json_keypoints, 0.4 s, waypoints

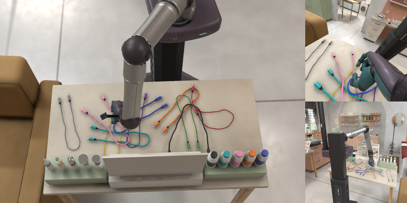R 306 -355 890, -5 -36 -93, -99 14 0, 12, tips 18 28 106, 18 67 107, 6 44 74, -10 40 66, -22 39 59. Base. Camera 1097 -319 2581, -44 8 -90, 22 98 -1
{"arm": {"points": [311.7, -311.8, 1002.1, 321.9, -357.1, 890.3, 289.8, -352.7, 890.3], "thumb": [17.7, 27.9, 106.0], "index": [17.6, 66.7, 107.5], "middle": [6.4, 43.9, 73.9], "ring": [-9.7, 40.2, 65.8], "little": [-21.6, 38.8, 59.1]}, "base": [0.0, 0.0, 0.000]}

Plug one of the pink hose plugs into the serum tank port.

{"arm": {"points": [272.8, -393.0, 968.4, 259.4, -438.3, 856.9, 233.3, -418.8, 856.8], "thumb": [17.8, 27.5, 106.6], "index": [17.4, 66.8, 107.5], "middle": [6.5, 44.1, 73.6], "ring": [-9.7, 40.2, 65.6], "little": [-21.3, 38.9, 58.8]}}
